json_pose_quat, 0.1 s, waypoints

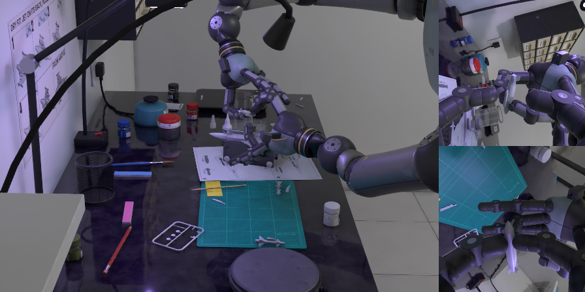R 538 7 934, -27 68 -68, -73 31 61, 3, tips 0 -13 129, 23 82 143, 0 8 131, -23 83 143. L 544 50 947, 71 -70 6, -26 -18 95, 24, tips 0 22 128, 23 -102 129, 0 -20 131, -23 -102 129. Base. Camera 609 1398 1476, 0 -91 -41, -100 -1 1
{"right": {"position": [0.538, 0.007, 0.934], "rotation": [0.044, -0.431, 0.808, 0.398], "gripper": 0.003, "thumb": [0.000, -0.013, 0.129], "index": [0.023, 0.082, 0.143], "middle": [0.000, 0.008, 0.131], "ring": [-0.023, 0.083, 0.143]}, "left": {"position": [0.544, 0.050, 0.947], "rotation": [0.619, 0.666, 0.162, 0.383], "gripper": 0.024, "thumb": [0.000, 0.022, 0.128], "index": [0.023, -0.102, 0.129], "middle": [0.000, -0.020, 0.131], "ring": [-0.023, -0.102, 0.129]}, "base": [0.000, 0.000, 0.000]}

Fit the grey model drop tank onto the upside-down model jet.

{"right": {"rotation": [0.041, -0.431, 0.807, 0.401], "gripper": 0.000, "thumb": [0.000, -0.010, 0.128], "middle": [0.000, 0.003, 0.128], "ring": [-0.023, 0.082, 0.142]}, "left": {"position": [0.540, 0.054, 0.947], "rotation": [0.618, 0.668, 0.161, 0.381], "gripper": 0.025, "thumb": [0.000, 0.023, 0.129]}}
